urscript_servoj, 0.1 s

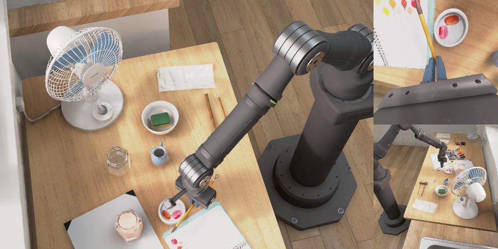R joints -26 54 71 0 55 -14, 590 277 64, 0 0 -100, 64 -77 0, 7. Camera 729 806 1511, -11 -48 -87, -97 23 -1
servoj([-0.4518, 0.9442, 1.2358, -0.0001, 0.9606, -0.2369])
rq_move(240)

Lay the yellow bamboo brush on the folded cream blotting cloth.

servoj([-0.3970, 0.8495, 1.3187, -0.0001, 0.9724, -0.2830])
rq_move(254)
